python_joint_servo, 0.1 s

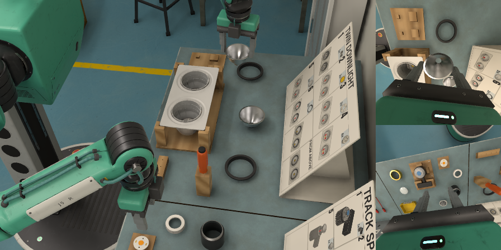R joints 89 77 -71 106 95 -107 -149, 501 -473 1033, 0 1 -100, 0 100 1, 50. L joints 84 34 -75 95 -94 102 -39, 612 148 963, 0 0 -100, 98 -17 0, 75. Torso joints 568. Base. Camera 738 -957 1868, -18 65 -74, 98 19 -6
right.servo_j([1.546, 1.336, -1.234, 1.857, 1.656, -1.864, -2.609])
right.gripper.move(0.050)
left.servo_j([1.468, 0.585, -1.311, 1.663, -1.645, 1.779, -0.687])
left.gripper.move(0.075)
torso.move(0.568)
base.move(0.000, 0.000, 0.000)

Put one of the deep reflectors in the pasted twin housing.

right.servo_j([1.546, 1.337, -1.238, 1.859, 1.655, -1.860, -2.608])
left.servo_j([1.507, 0.599, -1.373, 1.763, -1.594, 1.739, -0.589])
left.gripper.move(0.073)
torso.move(0.570)
